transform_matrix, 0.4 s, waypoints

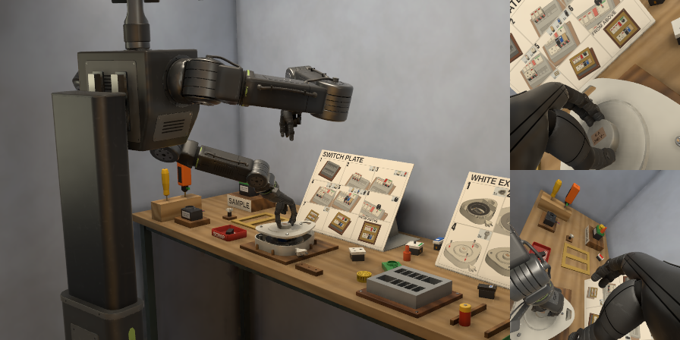R 544 -88 387, 0 0 -100, 62 78 0, 66, tips 12 0 104, 20 79 105, 5 79 105, -8 34 55, -18 33 50. L 590 -36 91, 1 0 -100, -98 19 -1, 33, tips 12 -14 104, 20 -59 106, 6 -62 105, -8 -36 47, -18 -35 43. Base. Camera -996 -1270 669, 75 64 -20, 65 -76 -3
right matrix: -0.783 0.622 -0.004 0.544 0.622 0.783 0.004 -0.088 0.006 0.000 -1.000 0.387; gripper: 0.066; thumb: 0.012 0.000 0.104; index: 0.020 0.079 0.105; middle: 0.005 0.079 0.105; ring: -0.008 0.034 0.055; little: -0.018 0.033 0.050
left matrix: -0.191 -0.981 0.006 0.590 -0.982 0.191 0.001 -0.036 -0.002 -0.006 -1.000 0.091; gripper: 0.033; thumb: 0.012 -0.014 0.104; index: 0.020 -0.059 0.106; middle: 0.006 -0.062 0.105; ring: -0.008 -0.036 0.047; little: -0.018 -0.035 0.043
base: 0.000 0.000 0.000

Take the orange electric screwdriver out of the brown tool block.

right matrix: -0.783 0.622 -0.004 0.545 0.622 0.783 0.004 -0.086 0.005 0.000 -1.000 0.386; index: 0.020 0.078 0.105
left matrix: -0.191 -0.981 0.006 0.591 -0.982 0.191 0.001 -0.035 -0.003 -0.006 -1.000 0.091; gripper: 0.018; thumb: 0.014 -0.035 0.099; index: 0.018 -0.047 0.103; middle: 0.006 -0.052 0.103; ring: -0.009 -0.036 0.047
